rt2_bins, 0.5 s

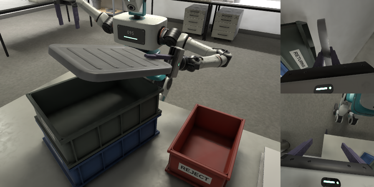R 343 -312 301, 0 0 -100, 0 100 0, 128. L 532 334 305, 83 -47 28, -27 8 96, 23. Camera 1174 689 651, -71 -42 -57, -52 86 1

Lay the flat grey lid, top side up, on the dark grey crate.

0 128 128 128 128 128 128 0 129 127 118 132 140 128 255
